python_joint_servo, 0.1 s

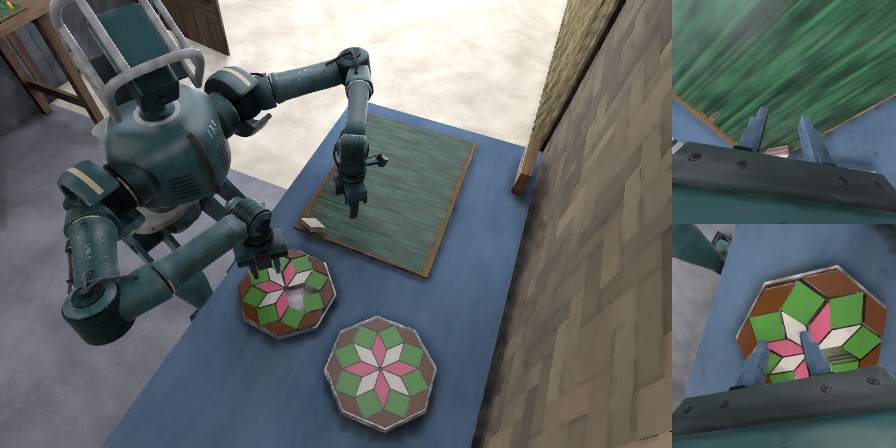R joints 105 31 -98 116 -79 85 -59, 370 -77 64, 0 0 -100, 60 80 0, 41. L joints 105 49 -101 111 -80 87 111, 424 200 63, 0 0 -100, 77 -64 0, 41. Torso joints 254. Base. Camera 787 -380 902, -35 49 -80, 82 57 0
right.servo_j([1.830, 0.539, -1.708, 2.026, -1.372, 1.477, -1.036])
right.gripper.move(0.041)
left.servo_j([1.839, 0.860, -1.766, 1.937, -1.401, 1.519, 1.937])
left.gripper.move(0.041)
torso.move(0.254)
base.move(0.000, 0.000, 0.000)

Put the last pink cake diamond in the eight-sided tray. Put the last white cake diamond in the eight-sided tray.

right.servo_j([1.831, 0.537, -1.708, 2.025, -1.371, 1.478, -1.035])
left.servo_j([1.838, 0.862, -1.766, 1.937, -1.401, 1.519, 1.936])
base.move(0.000, 0.004, 0.040)
